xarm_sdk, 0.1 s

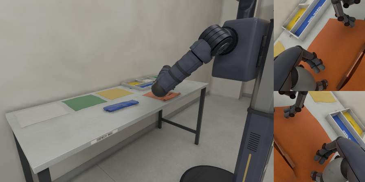R 574 -121 846, 0 0 -100, 83 56 0, 21, tips 15 29 125, 24 65 125, 7 64 125, -10 41 66, -22 39 60. L 548 44 847, 0 0 -100, -96 27 0, 20, tips 15 -29 125, 24 -64 125, 6 -65 125, -10 -40 66, -21 -39 60. Base. Camera -277 908 1211, 76 -58 -29, -61 -80 0
right.set_servo_cartesian([574.4, -121.1, 846.2, -180.0, -0.1, 124.0])
right.set_gripper_position(184)
right.move_thumb(15.2, 28.8, 124.7)
right.move_index(23.5, 64.7, 125.3)
right.move_middle(6.5, 64.3, 125.0)
right.move_ring(-10.2, 40.7, 65.8)
right.move_little(-21.7, 38.8, 59.7)
left.set_servo_cartesian([548.4, 43.9, 846.6, 179.8, 0.0, -105.9])
left.set_gripper_position(178)
left.move_thumb(15.1, -29.3, 124.5)
left.move_index(23.6, -64.2, 125.4)
left.move_middle(6.4, -64.6, 125.2)
left.move_ring(-10.0, -40.1, 65.7)
left.move_little(-21.3, -39.1, 59.7)
base.move(0.0, 0.0, 0.0)

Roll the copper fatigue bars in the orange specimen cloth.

right.set_servo_cartesian([578.4, -120.1, 850.0, -180.0, 0.0, 124.0])
right.set_gripper_position(185)
right.move_thumb(15.4, 28.9, 124.7)
right.move_index(24.0, 64.8, 125.8)
right.move_middle(6.5, 64.2, 125.0)
right.move_ring(-10.2, 40.7, 66.0)
right.move_little(-21.2, 39.6, 59.1)
left.set_servo_cartesian([553.7, 44.3, 850.4, 179.9, -0.1, -105.9])
left.set_gripper_position(179)
left.move_thumb(15.0, -28.5, 124.8)
left.move_index(23.4, -64.5, 125.4)
left.move_middle(6.6, -64.4, 125.3)
left.move_ring(-10.3, -40.8, 65.0)
left.move_little(-21.0, -38.6, 59.8)
